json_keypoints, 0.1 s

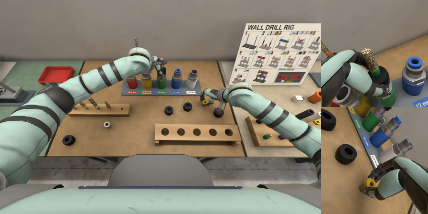R 444 -227 837, 0 0 -100, 87 50 0, 17, tips 13 24 105, 20 53 106, 5 55 105. L 575 -5 924, 5 -46 -89, -99 -11 1, 38, tips 15 -12 105, 20 -62 105, 6 -63 105. Base. Head 0 56. Camera 105 -1 1396, 49 0 -87, 0 -100 0
{"right": {"points": [444.2, -227.8, 957.5, 428.2, -236.7, 837.4, 460.6, -218.1, 837.5], "thumb": [13.2, 24.1, 104.5], "index": [19.7, 53.3, 105.6], "middle": [5.5, 54.7, 105.0]}, "left": {"points": [569.0, 49.4, 1031.0, 546.0, -8.8, 924.5, 603.4, -2.2, 924.2], "thumb": [14.6, -12.3, 104.6], "index": [20.1, -62.2, 104.9], "middle": [5.7, -63.2, 104.7]}, "base": [0.0, 0.0, 0.000], "head": [0.000, 0.979]}

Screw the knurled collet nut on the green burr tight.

{"right": {"points": [444.5, -227.9, 957.5, 435.1, -233.0, 837.5, 454.4, -222.0, 837.6], "thumb": [14.3, 40.0, 99.5], "index": [18.5, 46.2, 103.6], "middle": [5.7, 46.1, 101.4]}, "left": {"points": [594.4, 48.8, 1030.2, 555.7, 2.2, 924.4, 596.6, -10.9, 923.9], "thumb": [12.5, -25.8, 102.6], "index": [19.0, -54.3, 103.5], "middle": [5.4, -55.6, 103.0]}, "base": [-0.1, 0.0, 0.000]}
